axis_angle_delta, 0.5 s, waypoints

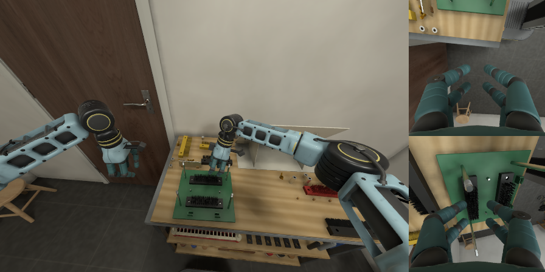R 490 -12 128, -21 22 -95, -98 1 22, 33, tips 18 -25 131, 19 24 131, -19 24 131, -19 -24 130. L 402 294 218, -1 -1 -100, -100 -8 1, 22, tips 19 19 131, 19 -19 131, -19 -19 131, -19 19 131. Base. Head 4 41. Camera 138 8 627, 75 5 -66, 7 -100 0

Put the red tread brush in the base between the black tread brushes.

right position: -0.7 -11.1 7.2; rotation: -0.78 -0.62 0.10 3.6; gripper: 3.4; thumb: 0.0 0.0 0.0; index: 0.0 0.0 0.0; middle: 0.0 0.0 0.0; ring: 0.0 -0.1 0.0
left position: 11.5 -13.1 -3.3; rotation: 0.05 -0.13 -0.99 3.7; thumb: 0.0 0.0 0.0; index: 0.0 -0.1 0.0; middle: 0.0 0.0 0.0; ring: 0.0 0.1 0.0
base: 0.0 0.0 0.0
